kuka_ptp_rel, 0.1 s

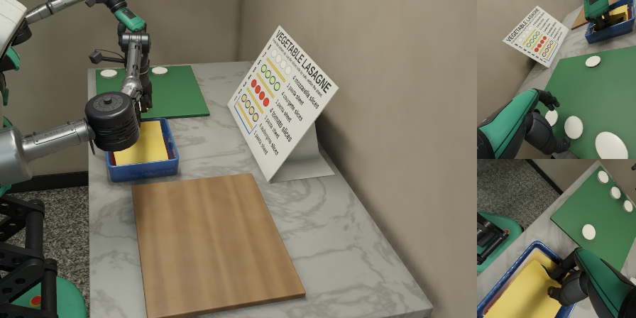R joints 111 -3 -86 76 97 -92 -12, 441 116 73, 0 -55 -84, -1 84 -55, 11, tips 13 27 125, 21 53 126, 4 53 124, -10 43 56, -22 42 51. L joints 78 84 -47 70 113 -86 -58, 493 544 102, 0 0 -100, -71 70 0, 63, tips 15 -8 124, 24 -86 126, 6 -85 125, -10 -40 66, -22 -39 59. Torso joints 160. Base. Camera 317 -1045 771, 28 77 -57, 95 -30 6

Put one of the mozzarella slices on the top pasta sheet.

R: GRIP(24.5)
R: SET_index({index_x 0.1, index_y -2.0, index_z -0.6})
L: GRIP(63.3)
